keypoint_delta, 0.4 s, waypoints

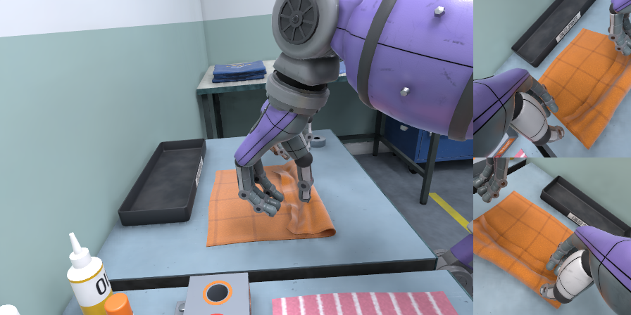R 89 233 536, 26 96 -7, -96 25 -8, 23, tips 15 27 124, 21 66 125, 4 66 125, -13 66 122. L 51 223 357, 31 95 -3, 88 -30 -36, 24, tips 15 -28 125, 21 -66 125, 4 -66 125, -13 -66 122. Base. Camera 1096, -4 41 91, 100 9 0

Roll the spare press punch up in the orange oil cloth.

R584498456431522506428497510t500500500i500500500m500500500r500500500 L489489467446518482470502507t500500500i500500500m500500500r500501500 B500500500
